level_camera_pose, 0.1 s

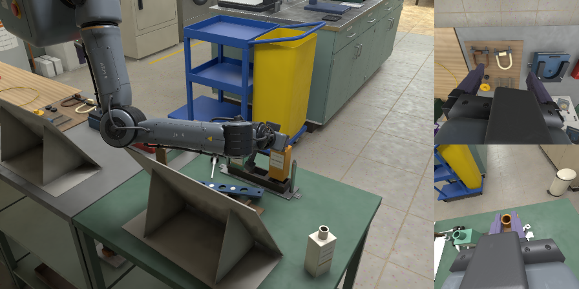R 187 600 983, 50 51 70, 81 0 -58, 21. L -561 574 1589, 0 100 0, 69 0 -73, 94. Base. Camera 782, -1 53 85, 100 1 0
R547650496550551570581500442021 L360643647500600500569500427094 B500500500

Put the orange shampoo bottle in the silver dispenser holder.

R547652496550551570581500442000 L360644647
